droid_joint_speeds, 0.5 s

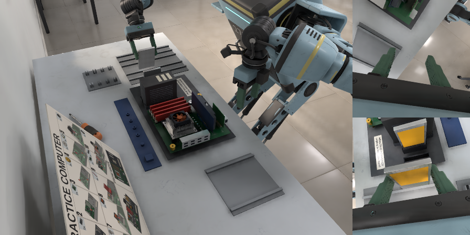R joints 119 53 -90 107 -63 57 -45, 504 -132 121, 0 66 -75, 100 0 0, 69. L joints 139 81 -87 134 107 -103 -15, 345 348 181, 0 0 -100, -94 -35 0, 60. Torso joints 356. Base. Camera 811 910 732, -29 -69 -66, -92 40 -2

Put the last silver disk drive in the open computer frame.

[-0.21, -0.04, 0.16, -0.08, 0.24, -0.19, -0.24, 0.47, 0.00, 0.00, 0.00, 0.00, 0.00, 0.00, 0.00, 0.46, 0.000, 0.000, 0.000, 0.000]
